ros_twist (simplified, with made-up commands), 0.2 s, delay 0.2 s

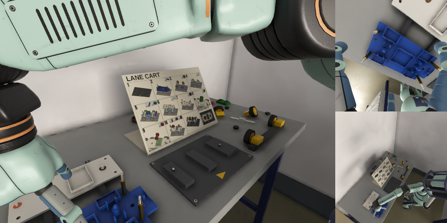R 533 366 105, 0 0 -100, -37 -93 0, 142, tips 0 -100 135, 86 50 135, -86 50 135. Base. Camera 282 426 360, 44 -82 -37, -88 -47 0

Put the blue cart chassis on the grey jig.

twist: {linear: {x: 0.016, y: -0.002, z: -0.115}, angular: {x: 0.00, y: 0.00, z: 0.00}}
gripper: {position: 0.142}
thumb: {thumb_x: 0.000, thumb_y: 0.000, thumb_z: 0.000}
index: {index_x: 0.000, index_y: 0.000, index_z: 0.000}
middle: {middle_x: 0.000, middle_y: 0.000, middle_z: 0.000}
cmd_vel: {linear: {x: 0.000, y: 0.000}, angular: {z: 0.00}}
